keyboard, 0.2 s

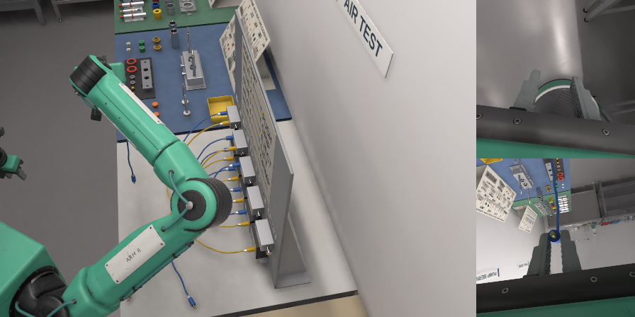R -339 748 941, -12 58 80, -99 0 -15, 14. L -743 1193 956, 4 96 26, 99 -1 -15, 40. Base. Camera 1355, 0 76 65, 100 0 0

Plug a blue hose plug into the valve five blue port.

R> a13 f3 w39 x13
